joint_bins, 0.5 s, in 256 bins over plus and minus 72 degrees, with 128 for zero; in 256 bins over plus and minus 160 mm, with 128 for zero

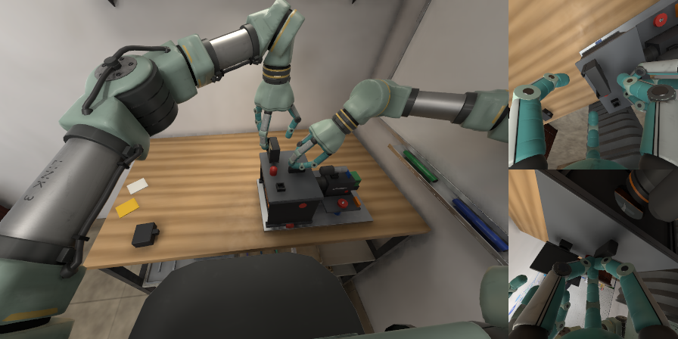R joints 108 54 -111 105 -67 63 18, 477 -163 972, 0 64 -77, -100 0 0, 0, tips 0 -4 146, 2 5 145, -7 3 146. L joints 104 -8 -85 57 -124 125 -67, 529 -101 1036, 0 0 -100, 0 -100 0, 80, tips 0 48 147, 42 -24 146, -42 -24 146. Torso joints 305. Base. Head -6 46. Camera 105 -10 1341, 69 -7 -72, -10 -100 0

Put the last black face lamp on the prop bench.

128 128 128 128 128 128 128 99 128 128 128 128 128 128 128 128 128 127 128 128 129 128 127 129 109 128 122 128 122 131 128 134 131 128 128 128 128 128 128 128
